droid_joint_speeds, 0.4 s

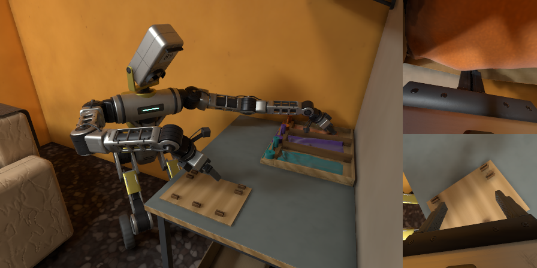R joints 93 13 -82 64 119 -75 -53, 509 64 850, -14 60 -79, 97 22 0, 100. L joints 50 70 -22 31 39 -46 -154, 395 868 765, 32 70 -64, -91 41 0, 2. Torso joints 196. Base. Camera 1123 -258 1321, -81 40 -44, 45 89 -1

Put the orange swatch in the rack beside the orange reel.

[0.00, 0.01, 0.00, 0.01, 0.00, 0.00, 0.00, 0.10, 0.01, 0.03, 0.00, 0.08, -0.01, -0.08, 0.03, 1.00, 0.000, 0.000, 0.000, 0.000]
